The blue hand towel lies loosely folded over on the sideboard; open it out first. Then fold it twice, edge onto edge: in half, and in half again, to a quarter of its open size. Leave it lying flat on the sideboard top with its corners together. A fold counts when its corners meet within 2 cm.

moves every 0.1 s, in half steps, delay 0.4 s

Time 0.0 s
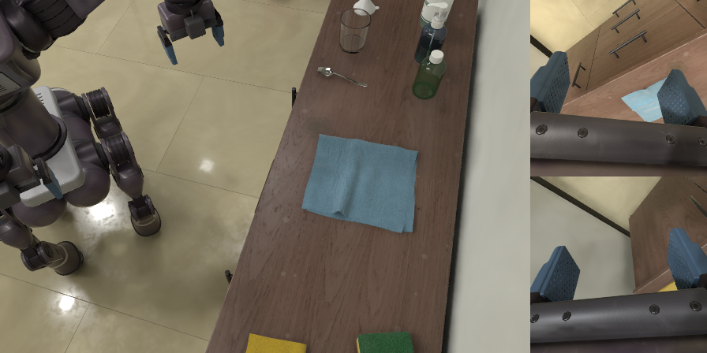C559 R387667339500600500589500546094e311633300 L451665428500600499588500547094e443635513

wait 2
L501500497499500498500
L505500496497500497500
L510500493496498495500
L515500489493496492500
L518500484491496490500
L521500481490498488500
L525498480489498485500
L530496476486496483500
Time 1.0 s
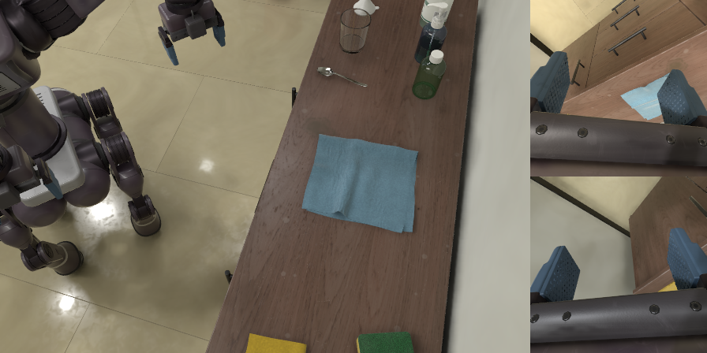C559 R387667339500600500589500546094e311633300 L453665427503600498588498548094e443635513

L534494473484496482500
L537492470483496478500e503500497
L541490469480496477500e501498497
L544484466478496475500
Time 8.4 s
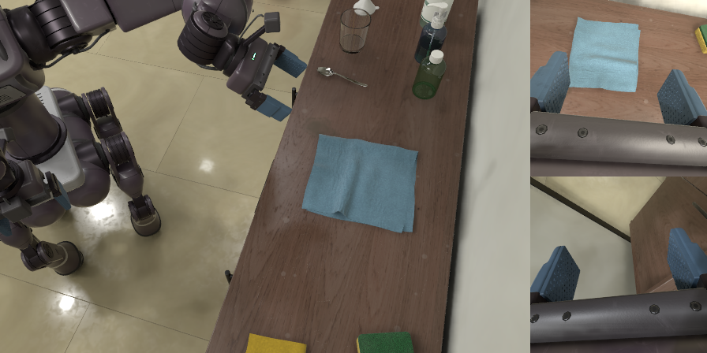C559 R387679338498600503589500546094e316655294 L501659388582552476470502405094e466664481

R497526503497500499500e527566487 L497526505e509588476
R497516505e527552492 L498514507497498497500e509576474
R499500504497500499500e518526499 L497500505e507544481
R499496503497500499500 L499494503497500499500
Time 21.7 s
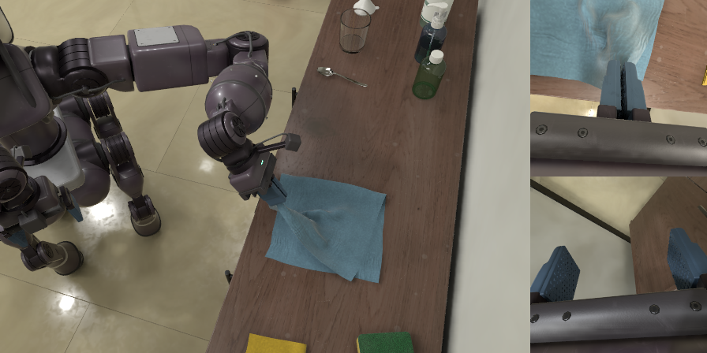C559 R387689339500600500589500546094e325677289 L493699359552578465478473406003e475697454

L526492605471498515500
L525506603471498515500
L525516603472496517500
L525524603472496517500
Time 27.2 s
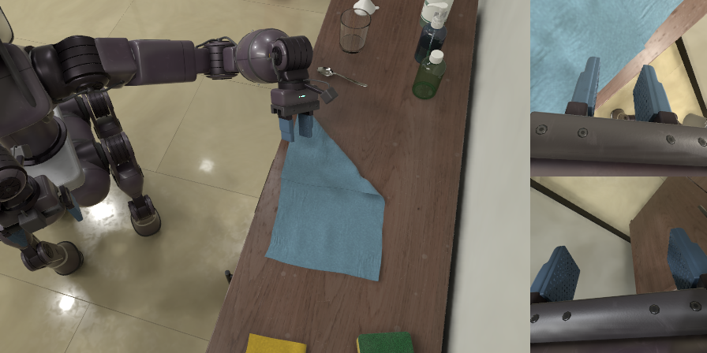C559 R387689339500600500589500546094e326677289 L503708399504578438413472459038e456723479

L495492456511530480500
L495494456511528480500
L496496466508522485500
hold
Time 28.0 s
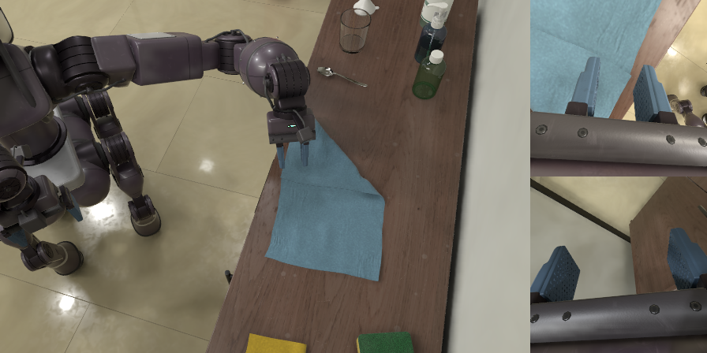C559 R387689339500600500589500546094e326677289 L501706382504585448400501493038e465711472

L490550501506520498500e490520503
L488568502508528498500
L488566502506526498500
L490552501504518499500
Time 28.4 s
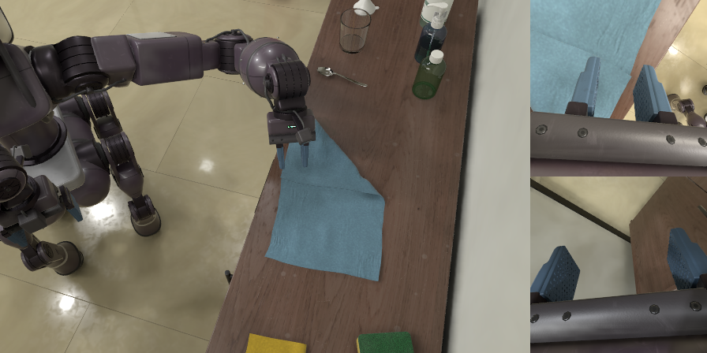C559 R387689339500600500589500546094e325677289 L501706382504585448400501493038e465711472

L494536502
L500520500
hold
hold
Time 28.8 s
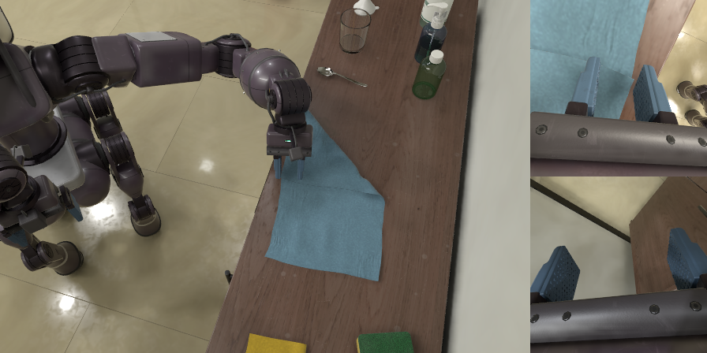C559 R387689339500600500589500546094e325677289 L498720382496588452401502512038e463715473

L500504500501500502497
L500502500
hold
hold
hold
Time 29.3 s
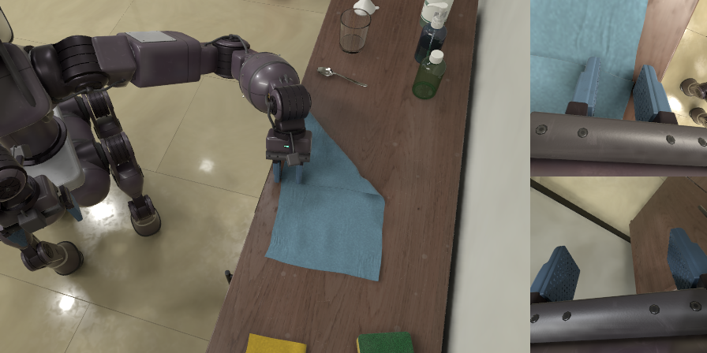C559 R387689339500600500589500546094e325677289 L498722382496588452401503513038e462716474

L500502500500500500497
hold
L500502500500500500497
hold
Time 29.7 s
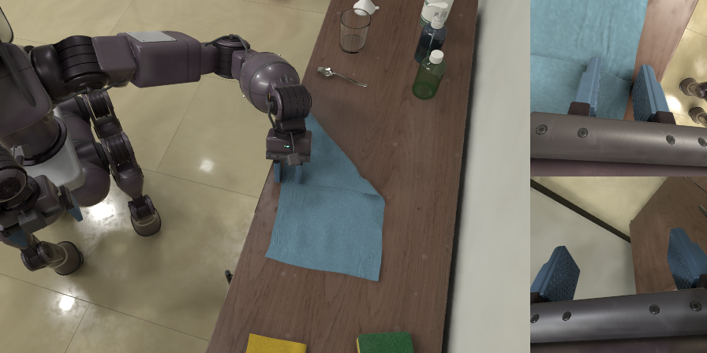C559 R387689339500600500589500546094e325677289 L498722382496588452401502513035e462716474

L500502500501500502497
hold
L500502500500500500497
hold
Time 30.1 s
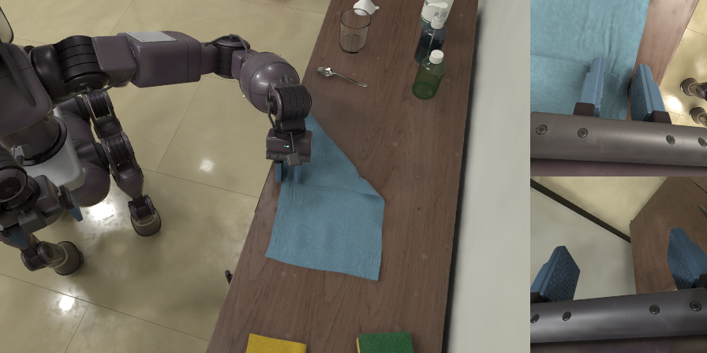C559 R387689339500600500589500546094e325677289 L498722382496588452401503513029e462716474

L498502501500500500497
L500498500501500502494
L511480503501498504494
L523464501501498504494
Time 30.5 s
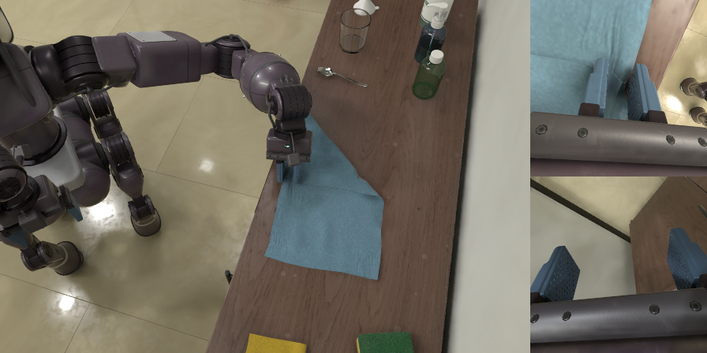C559 R387689339500600500589500546094e325677289 L498722382496588452401503513024e462716474

L519466500501500502495
L506486500501500502496
L501498502500500500500
L500500500500500500497
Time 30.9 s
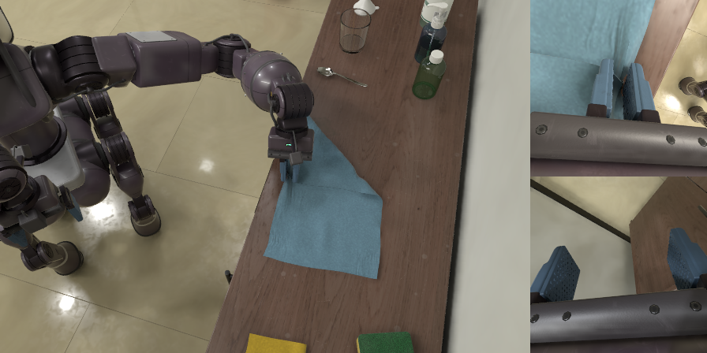C559 R387689339500600500589500546094e325677289 L500718383495588453401501512012e464713473

L500500500
hold
hold
L497508497
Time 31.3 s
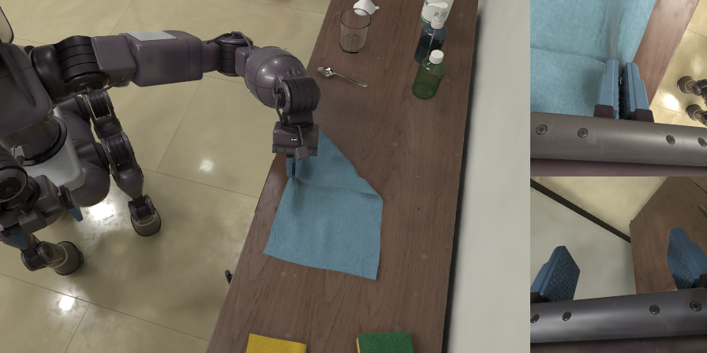C559 R387689339500600500589500546094e325677289 L501716383495588453401501513005e465712472

L492516496500500500504
L492522496
L492520496
L495512497
hold
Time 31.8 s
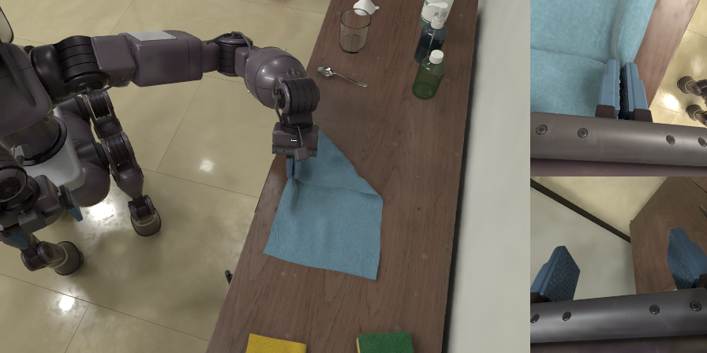C559 R387689339500600500589500546094e325677289 L501718382495588453401500512005e464713472

hold
hold
hold
hold
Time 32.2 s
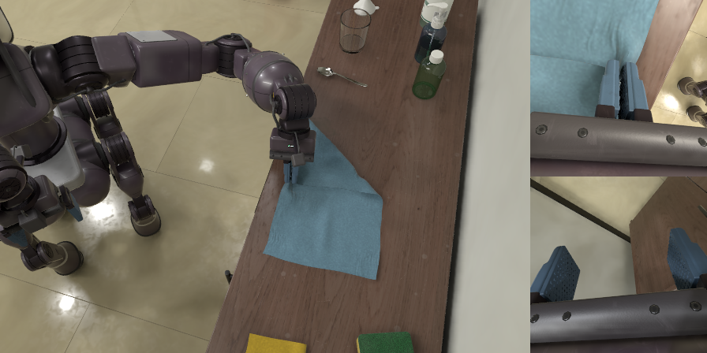C559 R387689339500600500589500546094e325677289 L500720382495588453401501512005e464714473

L500502500500500500533
hold
hold
hold
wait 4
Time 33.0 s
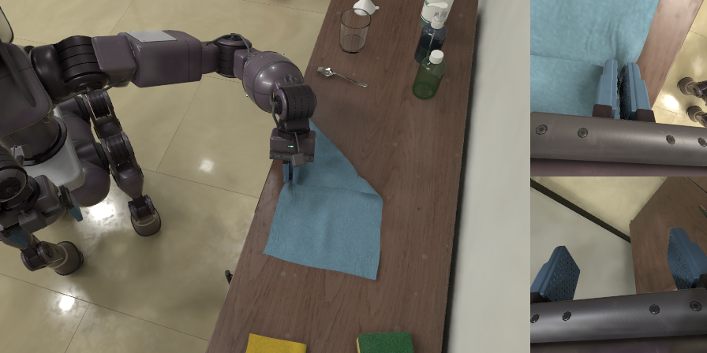C559 R387689339500600500589500546094e325677289 L500721382495588453401501512022e464714473

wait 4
L499488504
L502472514e501498502
L502460514498494501500
L504460505496484499500
L505460494494476500500
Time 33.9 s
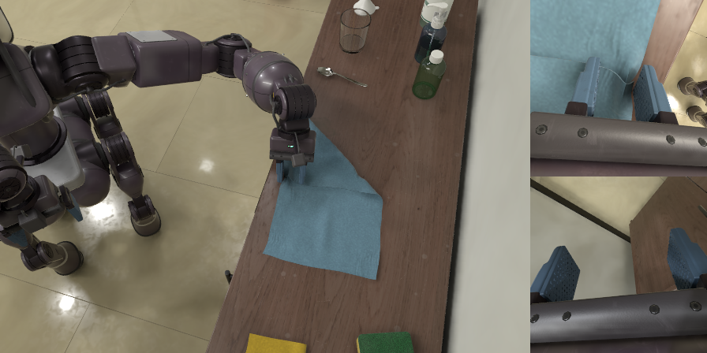C559 R387689339500600500589500546094e325677289 L500721382495588453401500512038e464714473

L505462490494472500500
L503472491494478500500
L503486495
L502496499
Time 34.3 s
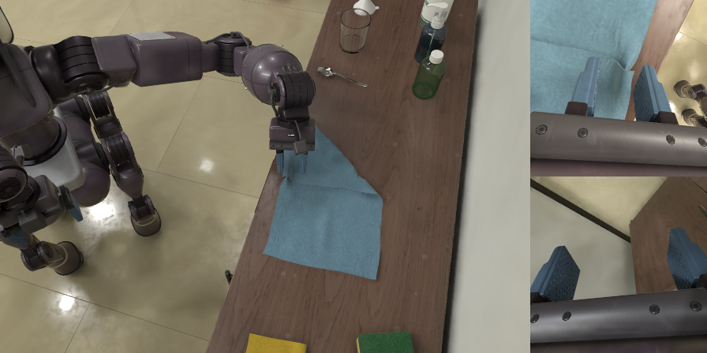C559 R387689339500600500589500546094e326677289 L500712383499587450400501503038e464713473

hold
hold
L492514496506510500497
L487528491510522499497
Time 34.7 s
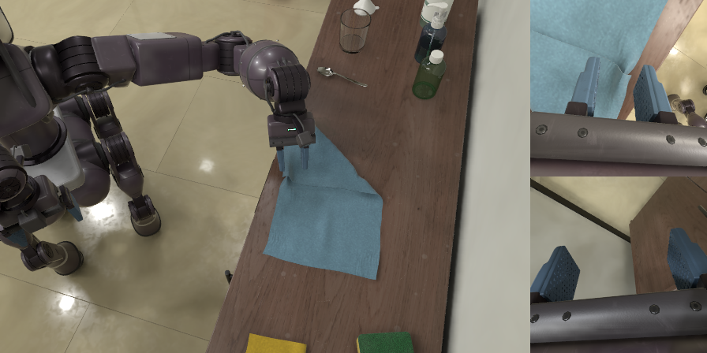C559 R387689339500600500589500546094e326677289 L501708382504585448400500493038e465712472

L484534490513528500500
L485534492513526500500
L488528495508518500500
L494524495504510501500
L497522499
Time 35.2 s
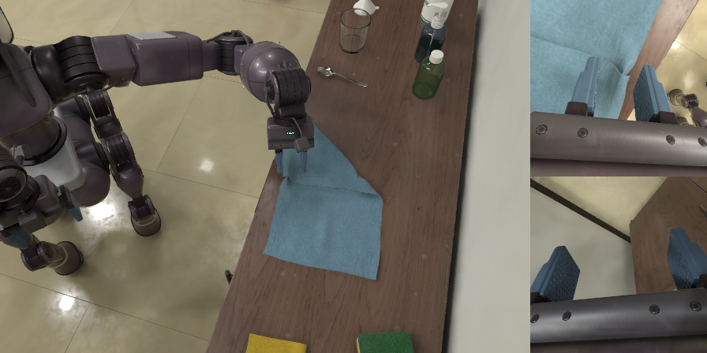C559 R387689339500600500589500546094e326677289 L499712381500588452400501503035e466711472

L500520500
hold
hold
L500500500
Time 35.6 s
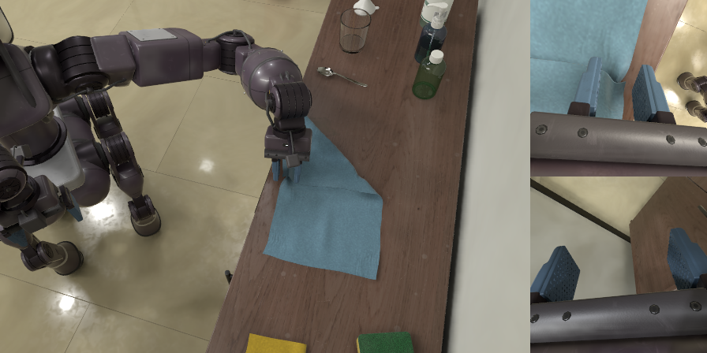C559 R387689339500600500589500546094e326677289 L497717380495590457401501514035e466710471

hold
L500500500500500500497
hold
L500500500
hold
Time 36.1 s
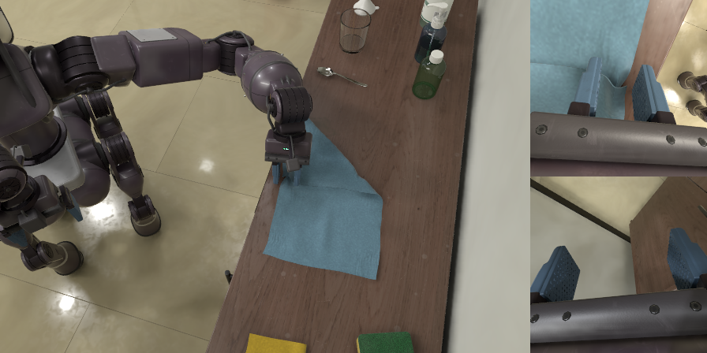C559 R387689339500600500589500546094e326677289 L497719380494590457401500514035e465711472

L500500500500500500497
hold
L500500500500500500497
hold
L500500500500500500497
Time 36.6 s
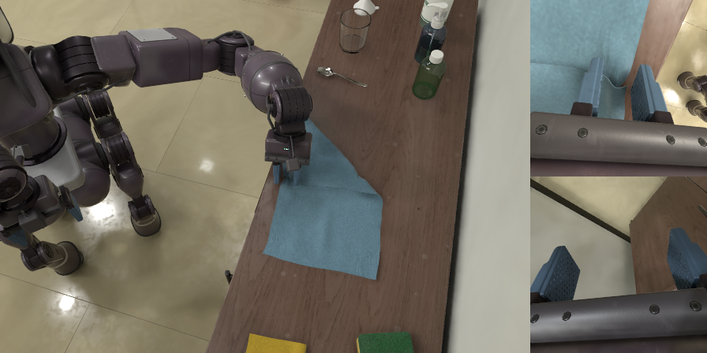C559 R387689339500600500589500546094e326677289 L497719380494590457401500514029e465711472

hold
L500500500500500500497
hold
L500500500500500500497
